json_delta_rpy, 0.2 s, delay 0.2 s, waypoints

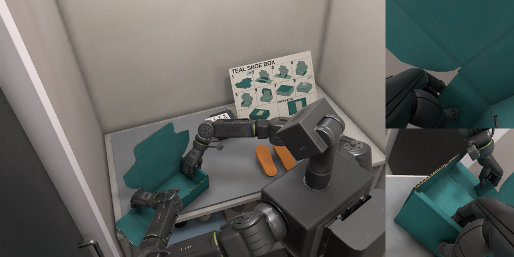R 565 80 56, 1 1 -100, -16 99 0, 16, tips 13 30 103, 17 59 105, 4 59 105, -11 59 102, -23 56 92. L 584 341 54, 42 22 -88, -77 -42 -47, 0, tips 13 -37 103, 18 -50 104, 3 -45 105, -11 -44 101, -23 -47 92. Base. Camera -301 579 1203, 64 -38 -67, -57 -81 -9

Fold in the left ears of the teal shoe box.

{"right": {"position": {"x": 0.5, "y": -2.5, "z": 0.0}, "rotation": {"roll": 0.6, "pitch": 0.1, "yaw": -0.6}, "grip": 0.02, "thumb": {"thumb_x": 4.0, "thumb_y": 30.0, "thumb_z": -16.0}, "index": {"index_x": 0.0, "index_y": -18.0, "index_z": -6.0}, "middle": {"middle_x": 0.0, "middle_y": -10.0, "middle_z": -3.0}, "ring": {"ring_x": 0.1, "ring_y": -3.7, "ring_z": -0.7}, "little": {"little_x": -0.1, "little_y": -3.1, "little_z": -1.0}}, "left": {"position": {"x": 0.4, "y": -0.2, "z": 0.5}, "rotation": {"roll": 0.3, "pitch": -0.1, "yaw": 0.1}, "thumb": {"thumb_x": -1.4, "thumb_y": -21.9, "thumb_z": -11.7}, "index": {"index_x": -1.8, "index_y": 10.4, "index_z": -4.3}, "middle": {"middle_x": 2.0, "middle_y": 16.0, "middle_z": -11.0}, "ring": {"ring_x": 1.2, "ring_y": 3.9, "ring_z": -1.9}, "little": {"little_x": 0.1, "little_y": 0.5, "little_z": 0.0}}}
